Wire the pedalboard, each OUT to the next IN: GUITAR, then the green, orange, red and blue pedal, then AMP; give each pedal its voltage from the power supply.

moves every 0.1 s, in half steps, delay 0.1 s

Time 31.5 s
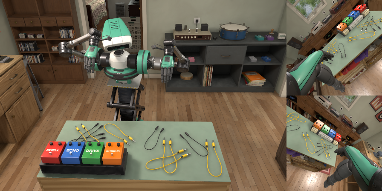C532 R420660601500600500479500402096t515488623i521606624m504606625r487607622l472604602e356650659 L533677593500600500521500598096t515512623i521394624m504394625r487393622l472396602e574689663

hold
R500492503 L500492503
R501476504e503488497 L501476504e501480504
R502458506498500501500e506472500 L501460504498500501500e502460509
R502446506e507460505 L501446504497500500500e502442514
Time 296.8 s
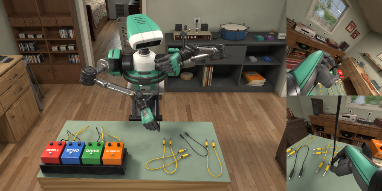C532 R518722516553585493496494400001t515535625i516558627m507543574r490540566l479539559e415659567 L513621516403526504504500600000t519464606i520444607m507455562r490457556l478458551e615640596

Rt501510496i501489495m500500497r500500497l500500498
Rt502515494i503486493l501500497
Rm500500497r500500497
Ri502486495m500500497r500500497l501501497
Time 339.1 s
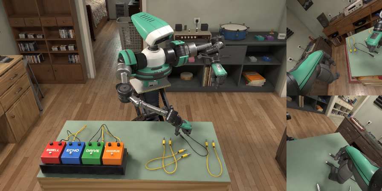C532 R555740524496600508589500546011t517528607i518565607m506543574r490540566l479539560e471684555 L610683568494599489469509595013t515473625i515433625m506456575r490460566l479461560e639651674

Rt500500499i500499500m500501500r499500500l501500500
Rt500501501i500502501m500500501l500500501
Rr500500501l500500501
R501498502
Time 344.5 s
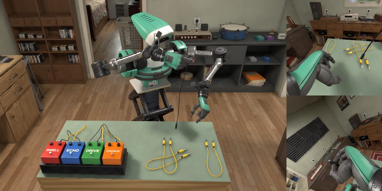C532 R560620531589525538539500408000t517535606i519556608m507545562r490543556l478541551e436646563 L576722538447582478461500592032t515485625i516421626m506456575r490460566l479461560e635662642

hold
hold
hold
R500502500
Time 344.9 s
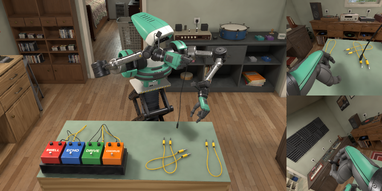C532 R560620531589525538539500408000t517535606i519556608m507545562r490543556l478541551e436646563 L576722538448582478461500592032t515486625i516421626m506456575r490460566l479461560e635662642

hold
hold
hold
hold
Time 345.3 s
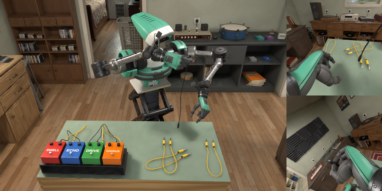C532 R560620531589525538539500408000t517535606i519556608m507545562r490543556l478541551e436646563 L576722538448582478461500592032t515486625i516421626m506456575r490460566l479461560e635662642

hold
hold
hold
hold
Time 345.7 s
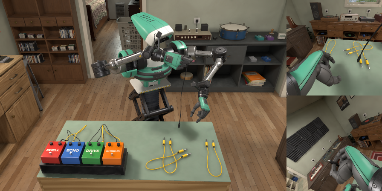C532 R560620531589525538539500408000t517535606i519556608m507545562r490543556l478541551e436646563 L576722538448582478461500592032t515486625i516421626m506456575r490460566l479461560e635662642

hold
hold
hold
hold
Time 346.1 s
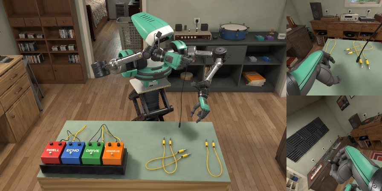C532 R560620531589525538539500408000t517535606i519556608m507545562r490543556l478541551e436646563 L576722538448582478461500592032t515486625i516421626m506456575r490460566l479461560e635662642

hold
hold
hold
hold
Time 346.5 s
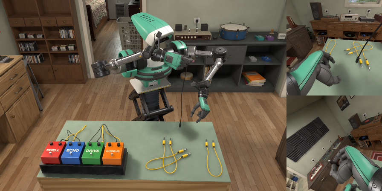C532 R560620531589525538539500408000t517535606i519556608m507545562r490543556l478541551e436646563 L576722538448582478461500592032t515486625i516421626m506456575r490460566l479461560e635662642

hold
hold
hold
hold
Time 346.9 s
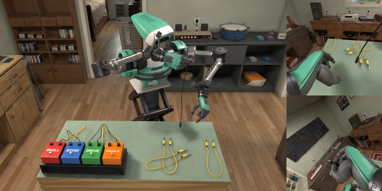C532 R560620531589525538539500408000t517535606i519556608m507545562r490543556l478541551e436646563 L576722538448582478461500592032t515486625i516421626m506456575r490460566l479461560e635662642

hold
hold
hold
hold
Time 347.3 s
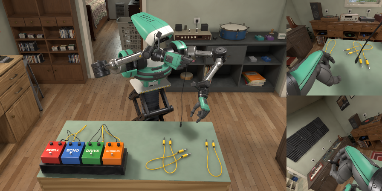C532 R560620531589525538539500408000t517535606i519556608m507545562r490543556l478541551e436646563 L576722538448582478461500592032t515486625i516421626m506456575r490460566l479461560e635662642

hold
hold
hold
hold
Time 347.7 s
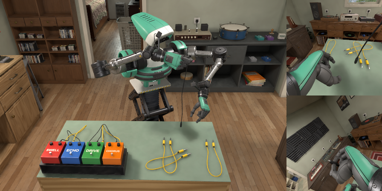C532 R560620531589525538539500408000t517535606i519556608m507545562r490543556l478541551e436646563 L576722538448582478461500592032t515486625i516421626m506456575r490460566l479461560e635662642

Ri502492495
hold
L499500498t500498500i499501500
L487500490503500500500t500495500i500504500m500500499
L468500480506500500500t500498500i500501500e480488462
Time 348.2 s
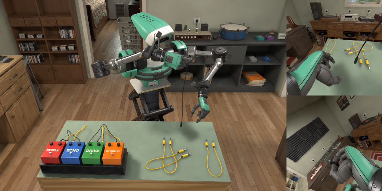C532 R560620531589525538539500408000t517535606i520555608m507545562r490543556l478541551e436646563 L575722538448582478461500592030t515485625i515422626m506456575r490460566l479461560e634662641

L447500466510500499500t500498500i500502500
L433500455511500501500t500492499i500509499m500500499r500500499l500500499
L431502459508500501500t500497500i500504500m500500501r500500501l501500500
L441500471t500495499i500505499m501500500r500501500
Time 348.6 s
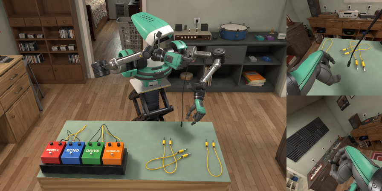C532 R560620531589525538539500408000t517535606i520555608m507545562r490543556l478541551e436646563 L564722530447583484461493592021t515478624i515428625m506456573r490460565l479461559e626660627

L456500482t500501500i499500500m500500501r500500501l500500501e473498465
L470498489t500496499i500505499r500500499l500500499e479494476
L484498493t500501501i500499501r500499500l499500500
L495496497500500500500l500499500
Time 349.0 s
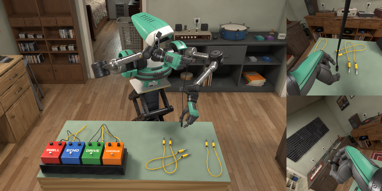C532 R560621531589525538539500408000t517535606i520555608m507545562r490543556l478541551e436647562 L555722527447583484461492592019t515477624i515430625m506456574r490460566l479461560e622660622

Ll500500501
Rt502507497 Lt500501500l501500500
L500500500r500501500
hold
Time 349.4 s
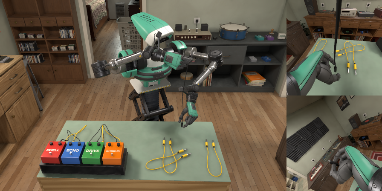C532 R560620531589525538539500408000t518535606i520555607m507545562r490543556l478541551e436646563 L555722526447583484461492592021t515478625i515428626m506456574r490459566l479461560e622660622

hold
hold
Lt500498500i500502500
Lt500495499i500506499
L501500502t500498500i500503500
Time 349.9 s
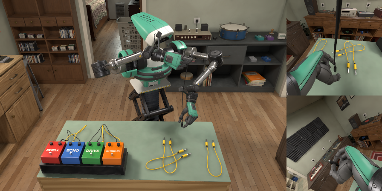C532 R560620531589525538539500408000t518535606i520555607m507545562r490543556l478541551e436646563 L555722526447583484461492592019t515477625i515429626m506456574r490460566l479461560e622660622

Lt500498500i500503500
L501500502t501492498i501509498m500500499r500499499l500500499
Lt500497500i500504500m501500500r500499500l499500500
Lt500498499i500503499l499500500
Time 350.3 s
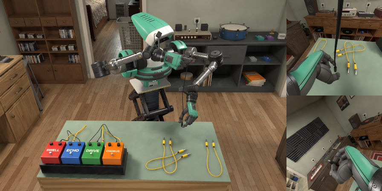C532 R560620531589525538539500408000t518535606i520555607m507545562r490543556l478541551e436646563 L555722526447583484461492592012t515473624i516435625m506456574r490460566l479461559e622660622

Lt500493499i500507498m500500498r500500498l500500498
Lt499500501i499499501m499500501r500501500l501500500
Lt500497500i500503500m499500500l501500500
Lt499504501i499495501m500500501l500500501
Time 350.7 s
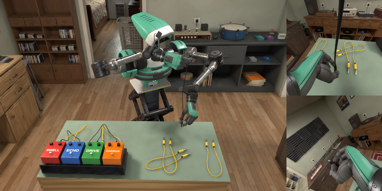C532 R560620531589525538539500408000t518535606i520555607m507545562r490543556l478541551e436646563 L555722526447583484461492592004t515468623i516440624m506457573r490460565l478461558e622660622

Ll500500501
hold
Lt500501500
hold
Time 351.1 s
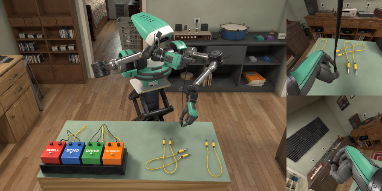C532 R560620531589525538539500408000t518535606i520555607m507545562r490543556l478541551e436646563 L555722526447583484461492592010t515471624i515436625m506456574r490460566l479461560e622660622

hold
L503498500
L504498502
hold
